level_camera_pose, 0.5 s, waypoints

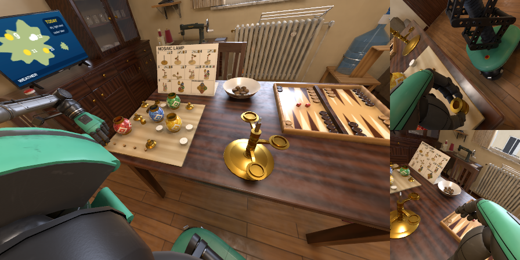R 434 130 134, -36 92 13, -12 -19 98, 96, tips 15 -12 123, 21 106 124, 4 106 125, -13 107 122, -28 104 102. L -474 417 378, 0 100 0, -87 0 49, 21, tips 15 -27 124, 24 -64 126, 6 -63 125, -10 -40 62, -21 -39 56. Base. Head 35 37. Camera 477, -8 72 69, 99 11 0
R609533283464592513488481598096t500500500i500500500m500500500r500500500l500500500 L381604345500600500413500549021t500500500i500500500m500500500r500500500l500500500 B500500500 E500500

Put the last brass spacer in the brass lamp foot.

L381601345500600500413500549005t501489498i499506498m500503499r500500496l500499497
